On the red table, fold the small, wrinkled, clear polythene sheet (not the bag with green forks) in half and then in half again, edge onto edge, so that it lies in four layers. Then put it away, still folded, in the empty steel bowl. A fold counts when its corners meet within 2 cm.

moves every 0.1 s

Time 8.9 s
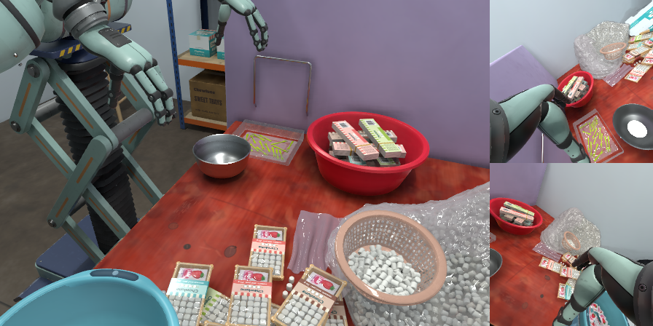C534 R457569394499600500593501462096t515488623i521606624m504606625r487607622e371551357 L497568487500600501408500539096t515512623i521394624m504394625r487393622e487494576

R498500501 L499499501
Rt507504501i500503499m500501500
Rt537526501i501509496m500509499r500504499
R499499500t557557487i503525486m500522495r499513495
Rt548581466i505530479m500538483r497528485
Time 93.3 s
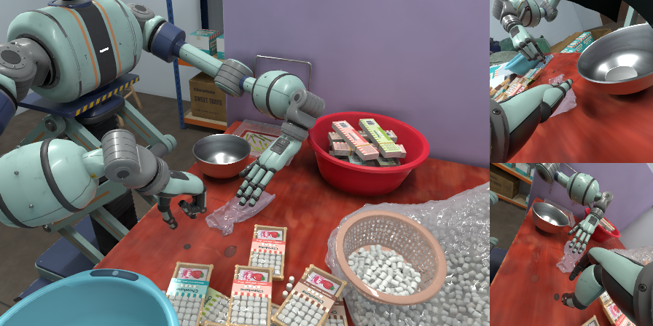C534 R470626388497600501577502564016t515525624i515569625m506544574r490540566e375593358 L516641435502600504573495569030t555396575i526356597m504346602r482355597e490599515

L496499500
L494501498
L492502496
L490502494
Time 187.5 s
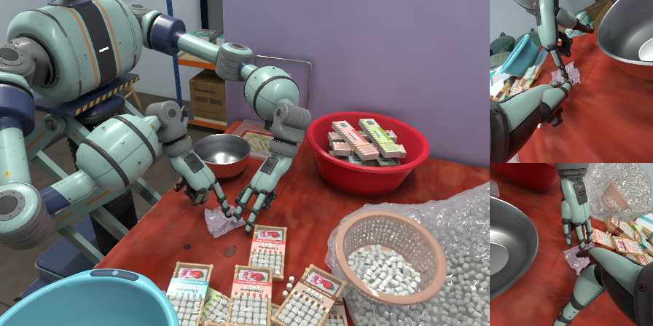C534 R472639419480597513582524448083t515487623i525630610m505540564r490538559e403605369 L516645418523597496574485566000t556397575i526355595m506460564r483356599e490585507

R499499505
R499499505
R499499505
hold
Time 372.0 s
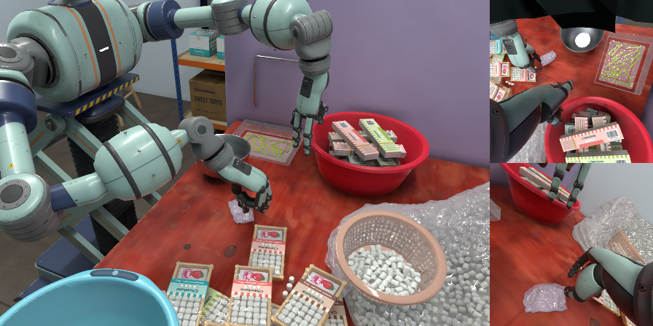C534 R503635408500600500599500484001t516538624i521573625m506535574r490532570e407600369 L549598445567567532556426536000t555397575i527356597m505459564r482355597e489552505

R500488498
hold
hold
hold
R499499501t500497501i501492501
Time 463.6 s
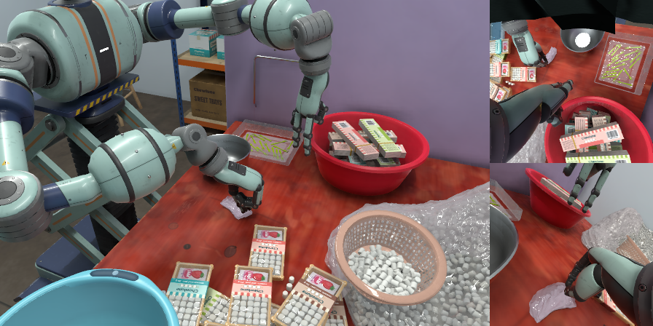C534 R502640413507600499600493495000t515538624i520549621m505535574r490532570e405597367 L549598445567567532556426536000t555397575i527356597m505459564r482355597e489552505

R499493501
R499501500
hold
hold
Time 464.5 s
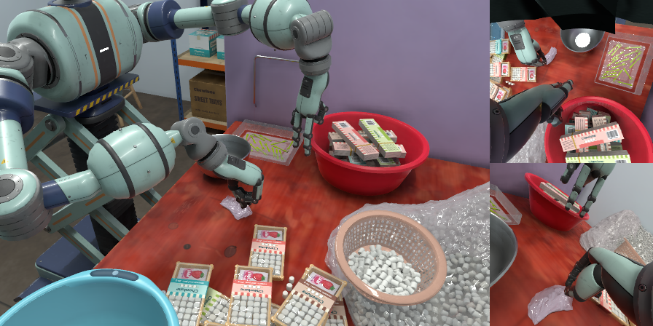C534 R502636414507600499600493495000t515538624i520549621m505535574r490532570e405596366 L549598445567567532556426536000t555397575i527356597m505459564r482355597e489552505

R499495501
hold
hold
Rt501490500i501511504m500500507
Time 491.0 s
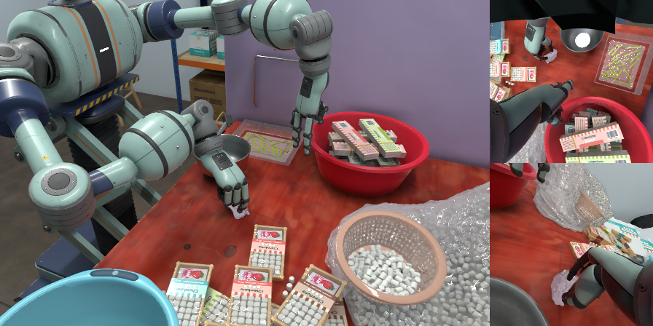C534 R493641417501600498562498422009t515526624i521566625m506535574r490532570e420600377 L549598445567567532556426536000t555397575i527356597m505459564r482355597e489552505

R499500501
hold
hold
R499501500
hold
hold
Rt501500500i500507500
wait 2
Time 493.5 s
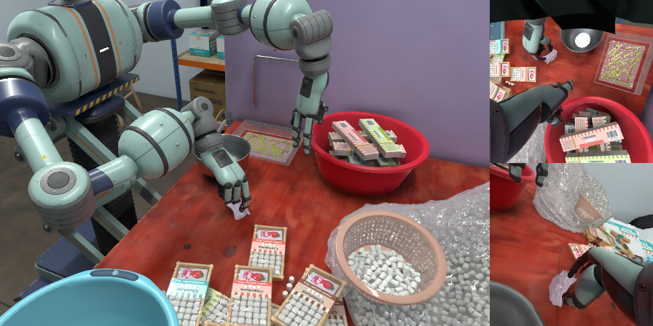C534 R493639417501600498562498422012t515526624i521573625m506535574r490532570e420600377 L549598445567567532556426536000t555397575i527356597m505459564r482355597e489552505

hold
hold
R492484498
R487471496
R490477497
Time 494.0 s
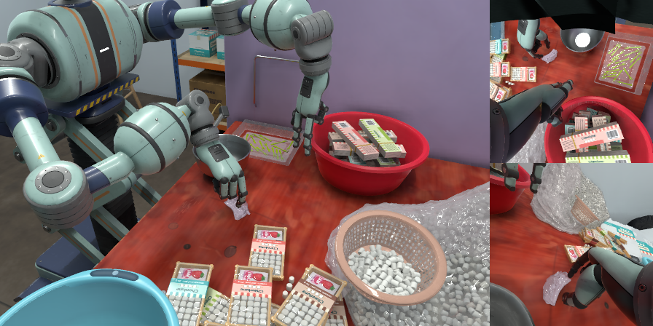C534 R491633415501600498562498422012t515526624i521573625m506535574r490532570e419598375 L549598445567567532556426536000t555397575i527356597m505459564r482355597e489552505

R496491500
hold
hold
Rt500506500i500492500
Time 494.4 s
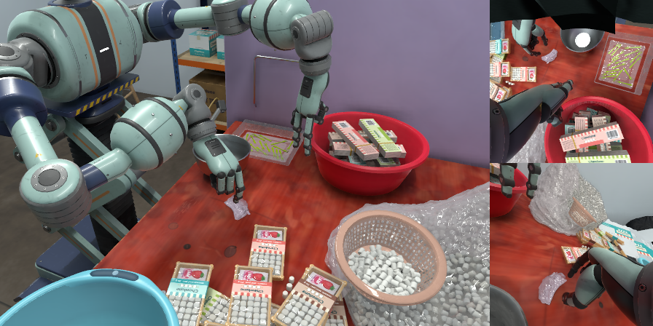C534 R490631415501600498562498422012t515526624i521573625m506535574r490532570e419597375 L549598445567567532556426536000t555397575i527356597m505459564r482355597e489552505

Rt500508500i501493501
Ri501493501
Ri500493500
Ri499493500
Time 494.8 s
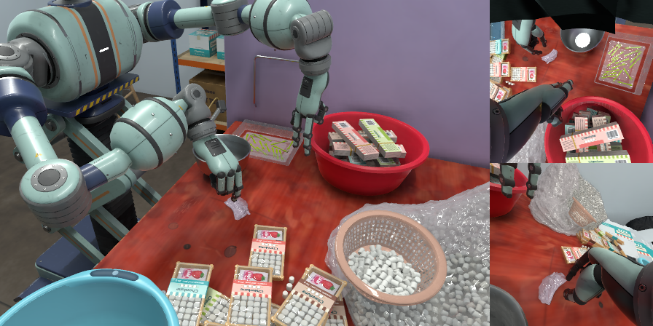C534 R490631415501600498562498422000t515534624i522563626m506535574r490532570e419597375 L549598445567567532556426536000t555397575i527356597m505459564r482355597e489552505

Ri499493499
Ri500493499
hold
Ri500498500
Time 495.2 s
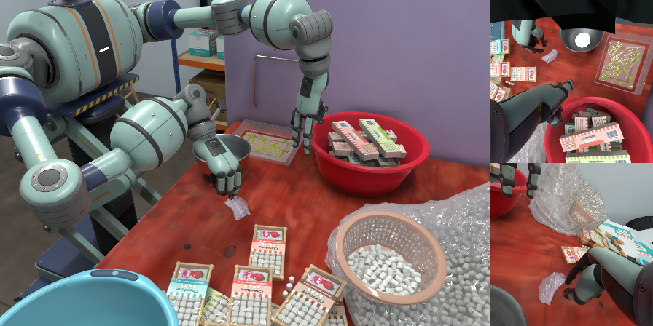C534 R490631415501600498562498422000t515534624i521555625m506535574r490532570e419597375 L549598445567567532556426536000t555397575i527356597m505459564r482355597e489552505

hold
hold
R501500499499495499500
R504501498498489497500
R505502497497487497500
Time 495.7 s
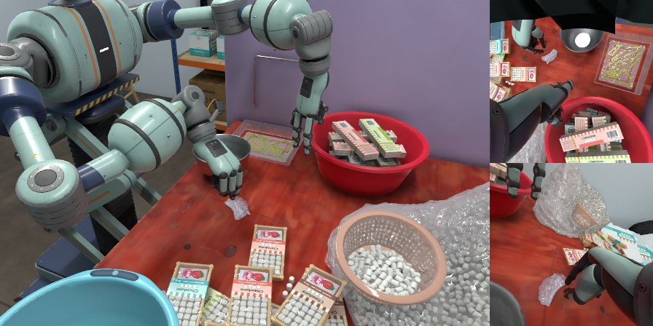C534 R491632415502600498566497425000t515535624i521555625m506535574r490532570e417596373 L549598445567567532556426536000t555397575i527356597m505459564r482355597e489552505

R504502497497487497500
R505502497498487497500e491496493
R505503498498487497500
R504503497498489497500
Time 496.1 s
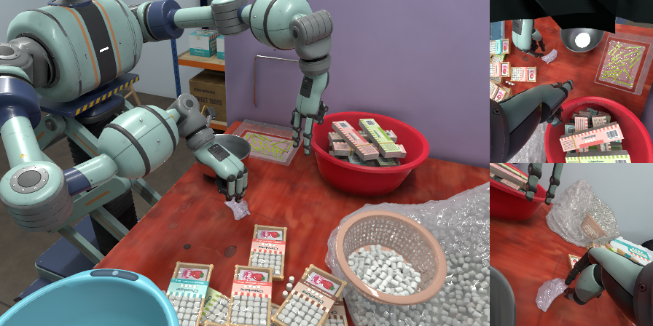C534 R494633413507600495579491440000t515535624i521555625m506535574r490532570e413595370 L549598445567567532556426536000t555397575i527356597m505459564r482355597e489552505

R503505498498492498500
R502507498499496499500
R502507499
R501505500
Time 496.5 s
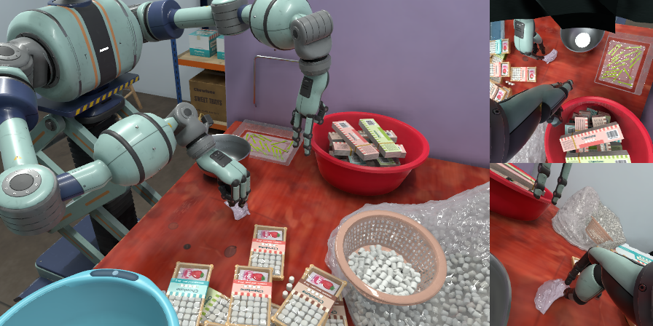C534 R496636412510599493585488448000t515535624i521555625m506535574r490532570e410596369 L549598445567567532556426536000t555397575i527356597m505459564r482355597e489552505

hold
hold
hold
Rt500503500
hold
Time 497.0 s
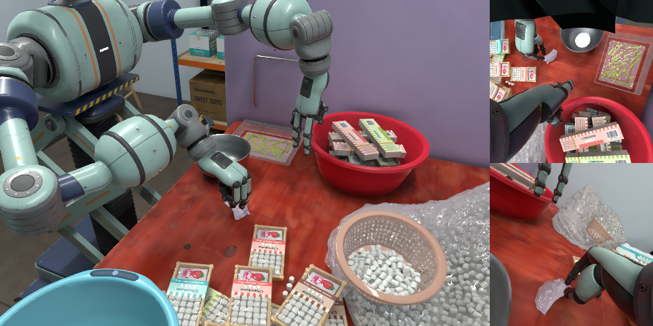C534 R496637412510599493584488448000t515536624i521555625m506535574r490532570e410596369 L549598445567567532556426536000t555397575i527356597m505459564r482355597e489552505

hold
hold
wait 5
R498501500
R498504500
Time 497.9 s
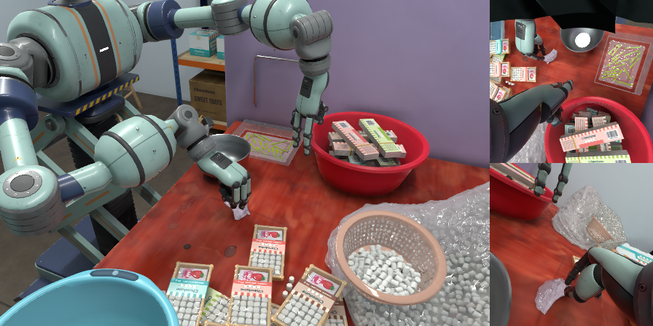C534 R496637412510599493584488448000t515538624i521555625m506535574r490532570e410596369 L549598445567567532556426536000t555397575i527356597m505459564r482355597e489552505

R499505501
R499504501
R500504500
R500503500
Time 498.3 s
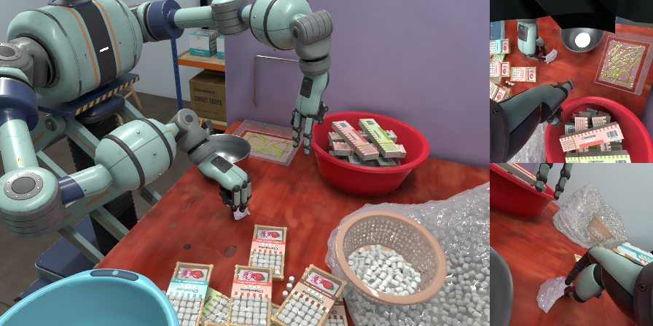C534 R496639412510599493584488448000t515538624i521555625m506535574r490532570e410597369 L549598445567567532556426536000t555397575i527356597m505459564r482355597e489552505

R500503500
R500502500
R499502500
R499502500
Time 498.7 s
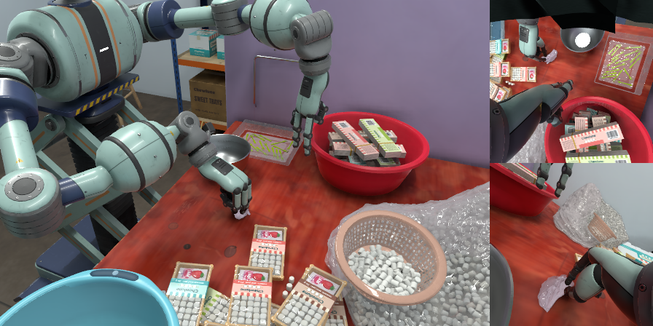C534 R496641412510599494584488448000t515538624i521555625m506535574r490532570e410598369 L549598445567567532556426536000t555397575i527356597m505459564r482355597e489552505

R499502500
R499501500
hold
Rt501501501
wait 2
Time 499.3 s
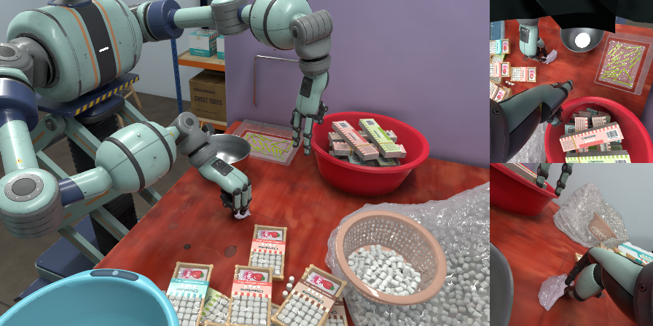C534 R496641412510599494584488448000t515538625i521555625m506535574r490532570e409598369 L549598445567567532556426536000t555397575i527356597m505459564r482355597e489552505

hold
Rt501500500i500507501
Rt501499499
Ri500507500
Rt501498498i500502499
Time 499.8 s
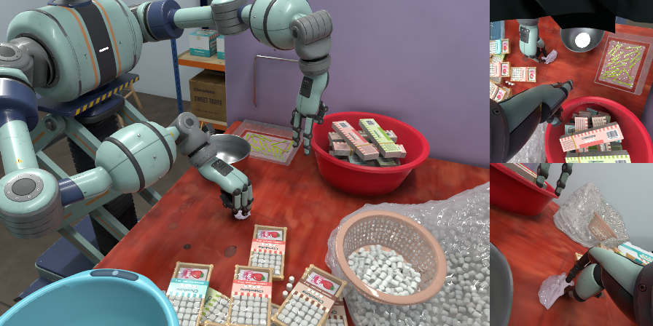C534 R496641412510599494584488448000t515538624i521561626m506535574r490532570e409598369 L549598445567567532556426536000t555397575i527356597m505459564r482355597e489552505

hold
Rt500499500
R499500501t499499502
Rt499501502
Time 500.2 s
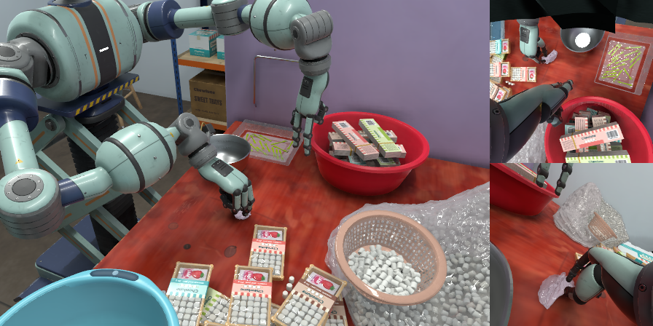C534 R496641412510599494584488448000t515538623i521562625m506535574r490532570e409598369 L549598445567567532556426536000t555397575i527356597m505459564r482355597e489552505

Rt499502502
hold
Rt499501501
Rt499499500
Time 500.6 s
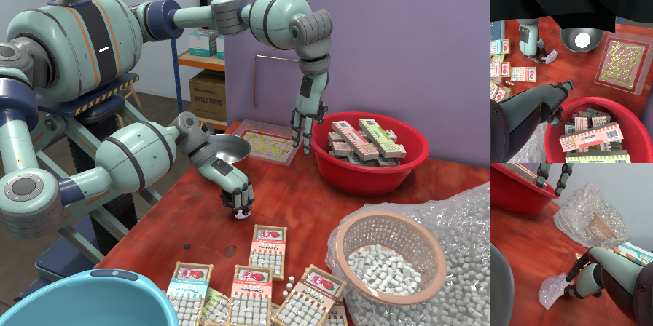C534 R496641412510599494584488448000t515539625i521562625m506536574r490532570e410598369 L549598445567567532556426536000t555397575i527356597m505459564r482355597e489552505

Rt499498499i500503500
Rt498494499
Rt498491499
Rt499492499
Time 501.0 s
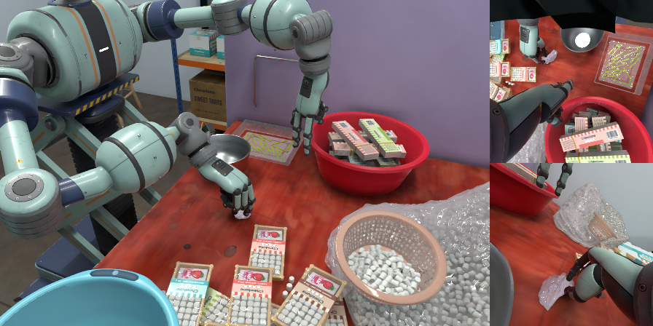C534 R496641412510599494584488448000t515538624i521564625m506535574r490532570e410598369 L549598445567567532556426536000t555397575i527356597m505459564r482355597e489552505

Rt499495499
Rt501501500
Rt502505501
hold
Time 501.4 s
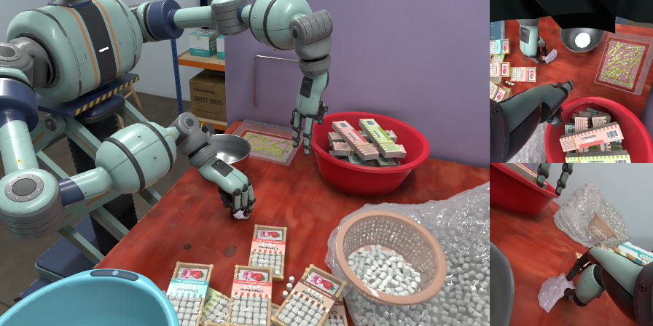C534 R496641412510599494584488448000t514536623i521565625m506535574r490532570e409598369 L549598445567567532556426536000t555397575i527356597m505459564r482355597e489552505

hold
Rt502501500
hold
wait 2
R500500500502497502500
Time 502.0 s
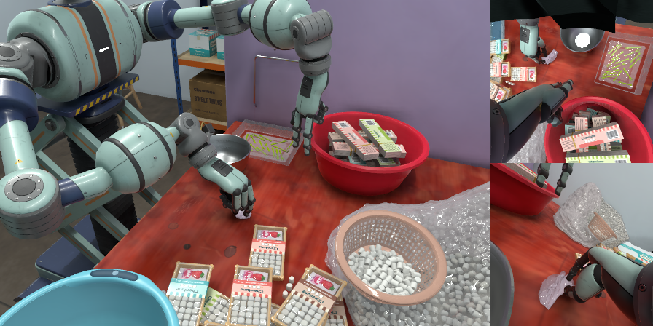C534 R496641412510599494584488448000t516539623i521565625m506535574r490532570e409598369 L549598445567567532556426536000t555397575i527356597m505459564r482355597e489552505

R501500500503493506500
R501500500504493507500t500500501
R501500501504495507500t499501500
R500500501502497505500t499502500
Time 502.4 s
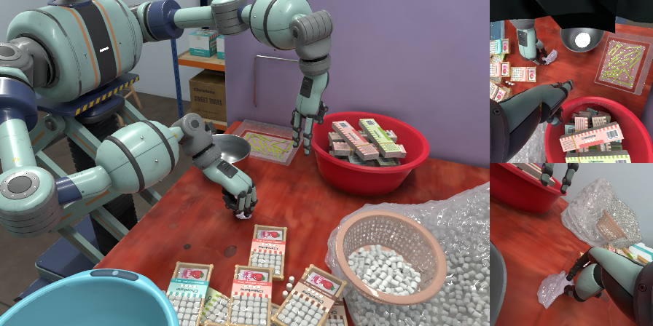C534 R497641412501600499589499455000t516540624i521565625m506535574r490532570e409596369 L549598445567567532556426536000t555397575i527356597m505459564r482355597e489552505

Rt499502500
Rt498502500
hold
Ri500501501
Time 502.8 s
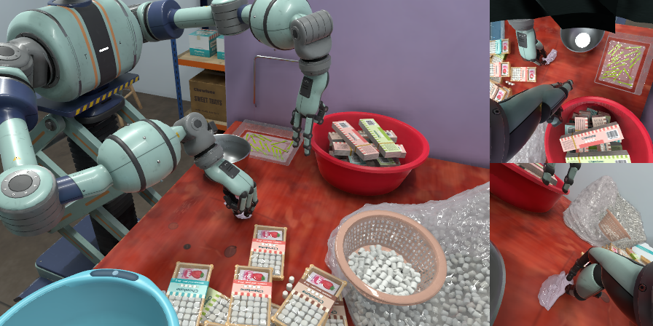C534 R497641412499600500590501456000t514542624i521564625m506535574r490532570e410596369 L549598445567567532556426536000t555397575i527356597m505459564r482355597e489552505

hold
hold
R499499500i501501501
R499497500i501502500
R499495500
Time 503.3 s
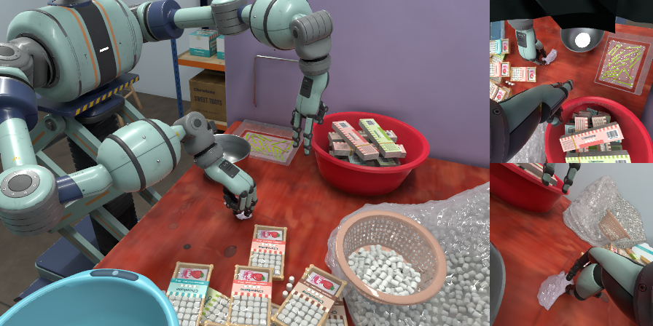C534 R497641412499600500590501456000t514542624i522566626m506535574r490532570e410596369 L549598445567567532556426536000t555397575i527356597m505459564r482355597e489552505

R499494500i500500499
R499493501
R499501501
hold
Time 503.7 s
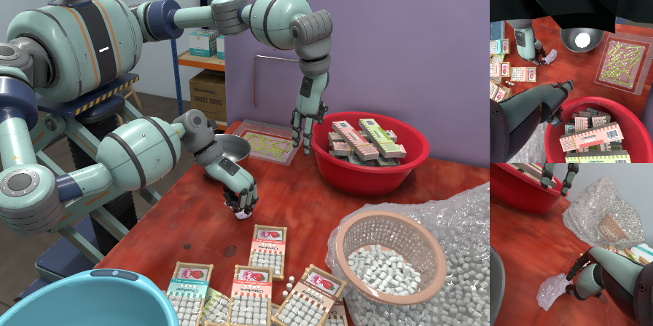C534 R497640412499600500590500456000t514542624i522565625m506535574r490532570e410595369 L549598445567567532556426536000t555397575i527356597m505459564r482355597e489552505

R498502500
hold
hold
hold
R493479497
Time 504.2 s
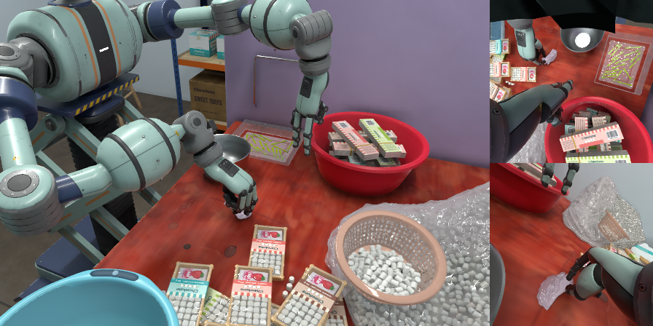C534 R496640412499600500590501456000t514542624i522565625m506535574r490532570e410595368 L549598445567567532556426536000t555397575i527356597m505459564r482355597e489552505

R487461494
R489469495
R495489499
hold
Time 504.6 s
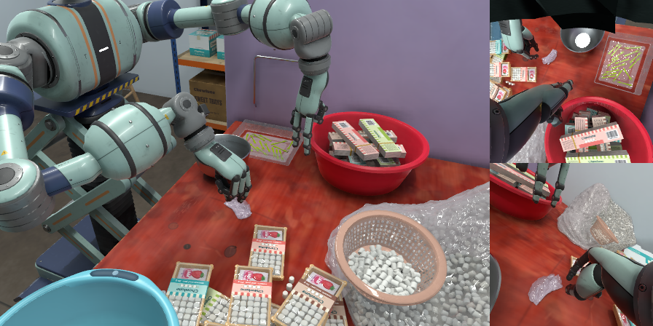C534 R493630410499600500590500456000t514542624i522565625m506535574r490532570e408591366 L549598445567567532556426536000t555397575i527356597m505459564r482355597e489552505

hold
hold
Rt499491501i499509500m500500507
Rt501482501i499511501m500503510
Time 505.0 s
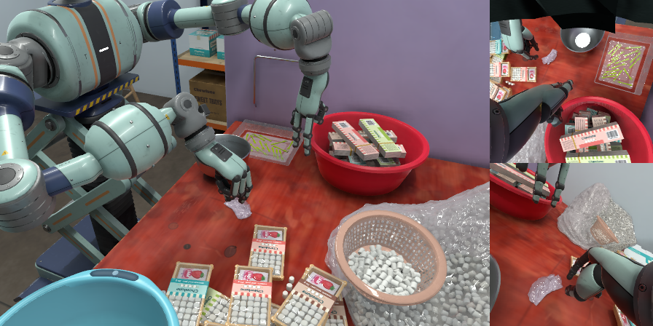C534 R493630410499600500590501456000t514537624i521570625m506535578r490532570e408591366 L549598445567567532556426536000t555397575i527356597m505459564r482355597e489552505

Rt502480501i500512501m500504510
Rt501481500i500510500m500505510
Rm500506510
Rm499506510
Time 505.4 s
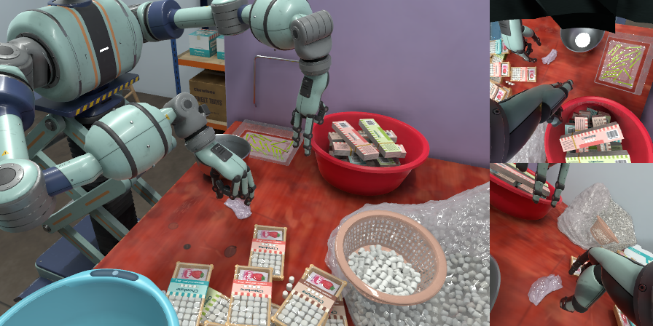C534 R493630410499600500590501456031t515516625i521582626m506542592r490532570e408591366 L549598445567567532556426536000t555397575i527356597m505459564r482355597e489552505

Rm499507510
Rm500508509
Rm500509509
Rm501510509
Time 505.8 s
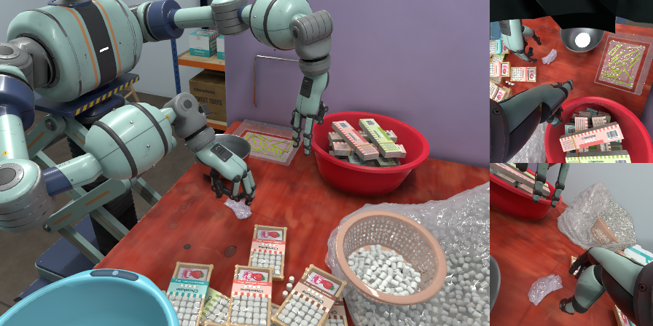C534 R493630410499600500590501456037t515515624i521583626m505550602r490532570e408591366 L549598445567567532556426536000t555397575i527356597m505459564r482355597e489552505

Rm499511508
Rm499511507
R499499501500498500500m499512507
R500499503500492500500m500511506
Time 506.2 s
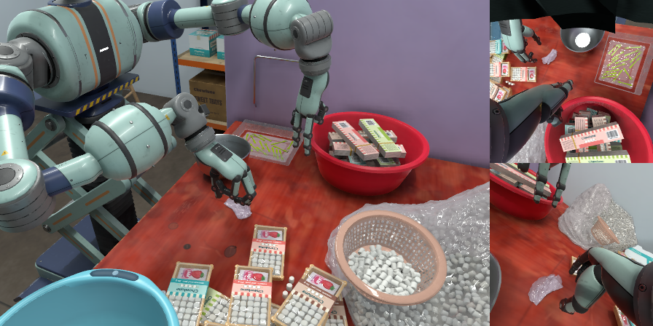C534 R493630410499600500591501458045t515515624i521583626m504567614r490532570e408591366 L549598445567567532556426536000t555397575i527356597m505459564r482355597e489552505

R502500505500486500500m500509505
R503500506500483499500m500506504
R503500506500482499500m500505504e498497498
R502500506500482500500m500504503
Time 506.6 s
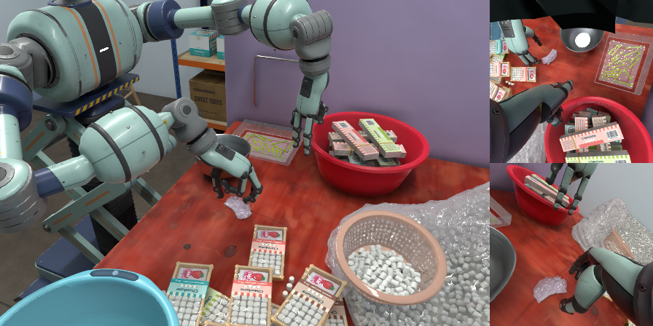C534 R495630412500600499598500482050t515515624i521583626m504576620r490532570e405590365 L549598445567567532556426536000t555397575i527356597m505459564r482355597e489552505

R502500506500482500500m500504503
R502500507501482500500m500504503
R502501506501482499500m500504503
R501501505500482499500m500504503
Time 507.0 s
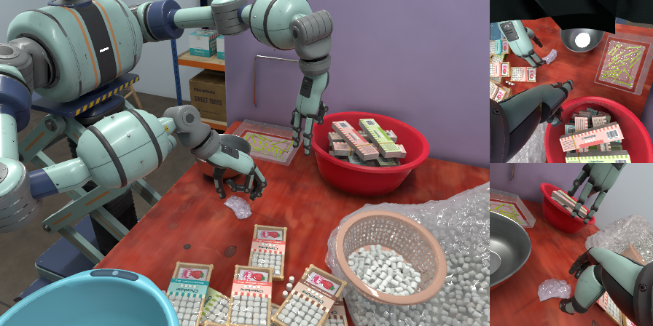C534 R496631415500600500600500509052t515515624i521583626m504581624r490532570e404589364 L549598445567567532556426536000t555397575i527356597m505459564r482355597e489552505

R501502505500483500500
R501502505500483500500
R500502505500482500500
R499503504500482500500
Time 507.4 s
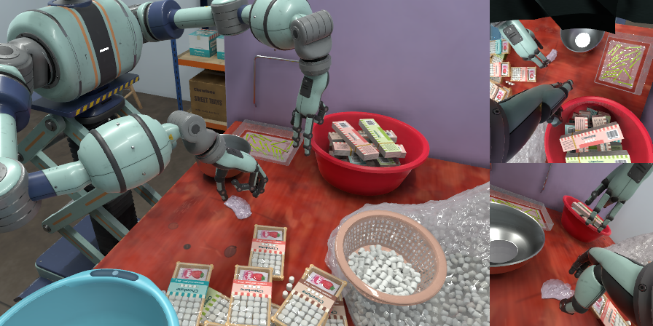C534 R497632417500600500594500535053t515515624i521583626m504583625r490532570e403589363 L549598445567567532556426536000t555397575i527356597m505459564r482355597e489552505

R499503505500482500500
R499503505500482500500
R499502504500484500500
R499501503500490500500
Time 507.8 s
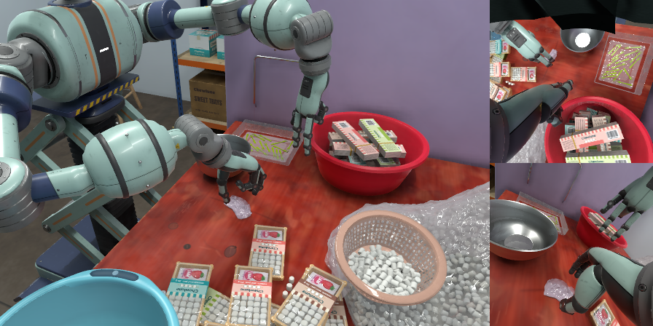C534 R497633418500600500582500557053t515515624i521583626m504583625r490532570e404589364 L549598445567567532556426536000t555397575i527356597m505459564r482355597e489552505

R499500502501496500500
Re507499503
hold
hold
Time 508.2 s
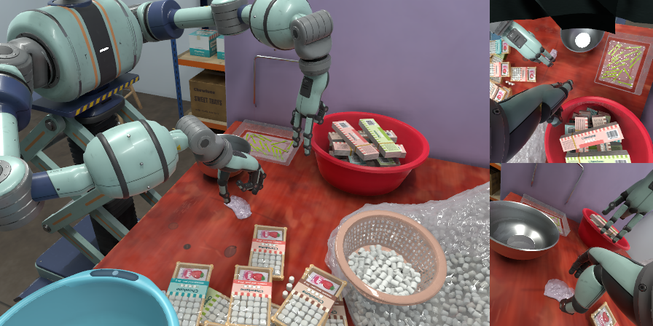C534 R497633418500600500581499558053t515515624i521583626m504583625r490532570e405588364 L549598445567567532556426536000t555397575i527356597m505459564r482355597e489552505

R499504502500503500500
R498509504500506500500
R498510504499507500500
R499509504499506500500
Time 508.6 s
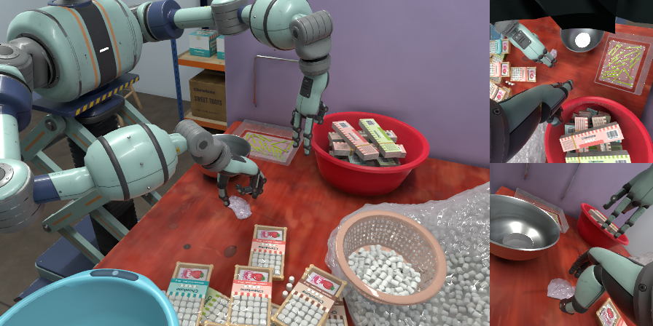C534 R497637419500600500586500551053t515515624i521583626m504583625r490532570e405590364 L549598445567567532556426536000t555397575i527356597m505459564r482355597e489552505

R499507503500504500500
R499506502
R499505501
R499504501
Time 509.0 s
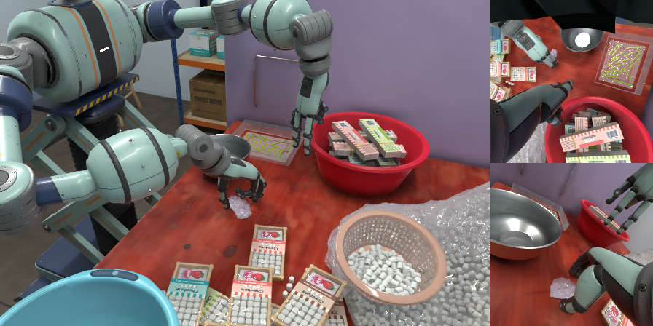C534 R497640420500600500587500549053t515515624i521583626m504583625r490532570e405591365 L549598445567567532556426536000t555397575i527356597m505459564r482355597e489552505

R498503501
R498502501
R499501500
hold
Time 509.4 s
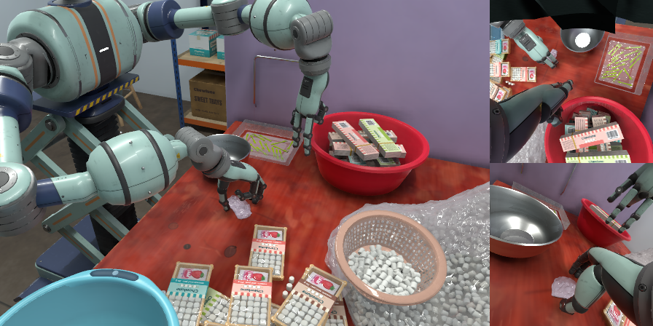C534 R497641420500600500587500549053t515515624i521583626m504583625r490532570e405592365 L549598445567567532556426536000t555397575i527356597m505459564r482355597e489552505

hold
hold
Rt500510500i500488500m500489500
hold
Rt500508500i500489500m500489500
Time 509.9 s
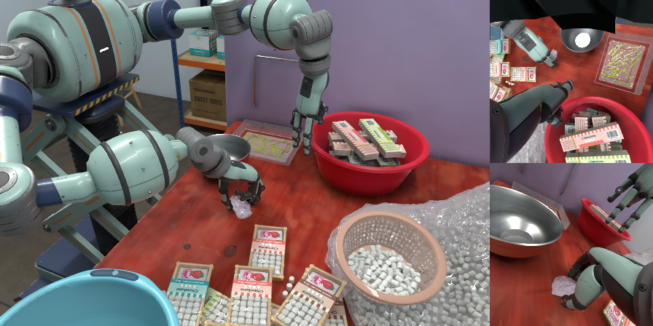C534 R497641420500600500587500549035t515523625i521572626m504573625r490532570e405592365 L549598445567567532556426536000t555397575i527356597m505459564r482355597e489552505

Rm500494500
hold
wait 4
R499498501
R499497501
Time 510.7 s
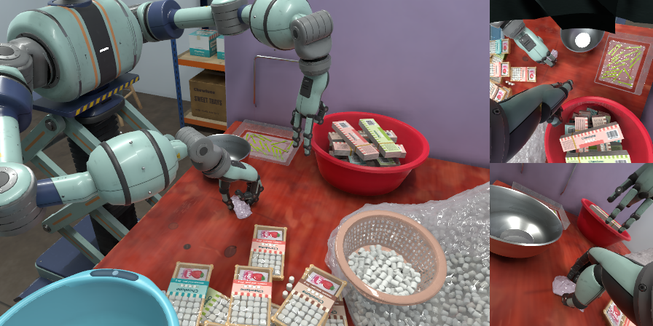C534 R497641420500600500587500549029t515525625i521569626m504569625r490532570e405592365 L549598445567567532556426536000t555397575i527356597m505459564r482355597e489552505

R498495501
R498495501
R499495501
R499499501
